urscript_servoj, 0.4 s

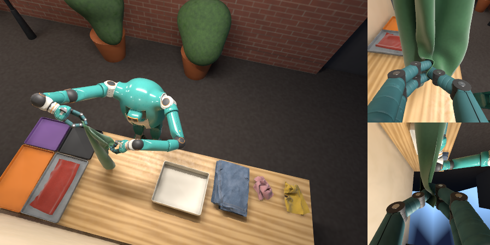R joints 122 54 -46 45 -48 100 50, 466 -109 1487, 6 84 -55, -100 2 -8, 0, tips 0 -4 146, 12 2 147, -12 2 147. L joints 79 50 -41 103 -74 62 -109, 455 -31 1167, 7 -82 -57, -100 -9 0, 0, tips 0 4 145, 12 -3 146, -12 -3 146. Torso joints 487. Base. Camera 854 498 2483, -48 -7 -87, -24 97 5
servoj([2.1244, 0.9364, -0.8036, 0.7871, -0.8350, 1.7528, 0.8703]) # right
rq_move(255) # right
set_thumb([0.000, -0.004, 0.146]) # right
set_index([0.012, 0.002, 0.147]) # right
set_middle([-0.012, 0.002, 0.147]) # right
servoj([1.3736, 0.8671, -0.7212, 1.7897, -1.2845, 1.0826, -1.8965]) # left
rq_move(255) # left
set_thumb([0.000, 0.004, 0.145]) # left
set_index([0.012, -0.003, 0.146]) # left
set_middle([-0.012, -0.003, 0.146]) # left
set_torso([0.487])
set_base([0.000, 0.000, 0.0000])

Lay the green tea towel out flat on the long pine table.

set_thumb([0.000, 0.022, 0.128]) # right
set_index([0.012, -0.021, 0.134]) # right
set_middle([-0.012, -0.017, 0.135]) # right
servoj([1.3745, 0.8668, -0.7221, 1.7897, -1.2853, 1.0836, -1.8958]) # left
rq_move(187) # left
set_thumb([0.000, 0.029, 0.145]) # left
set_index([0.012, -0.027, 0.146]) # left
set_middle([-0.012, -0.027, 0.146]) # left
